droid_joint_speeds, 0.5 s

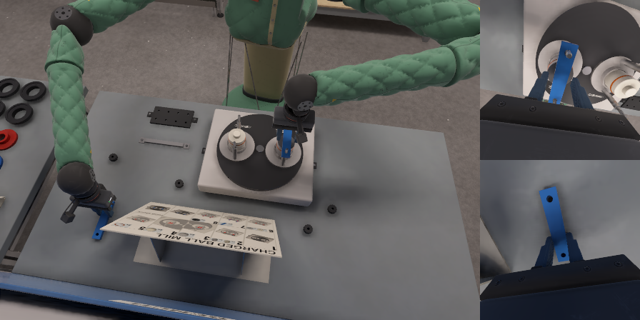R joints 88 36 -99 68 -92 71 -155, 1013 -296 17, 17 2 -99, 14 -99 0, 25. L joints 109 53 -107 121 98 -83 75, 656 216 169, 0 0 -100, 15 -99 0, 44. Torso joints 590. Base. Camera 1129 196 903, -43 -12 -89, -28 96 0

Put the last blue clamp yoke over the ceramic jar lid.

[0.13, 0.21, -0.02, 0.57, -0.06, 0.10, 0.36, 1.00, 0.08, 0.00, 0.00, -0.28, 0.11, -0.09, 0.09, 0.60, 0.000, 0.000, 0.000, 0.000]
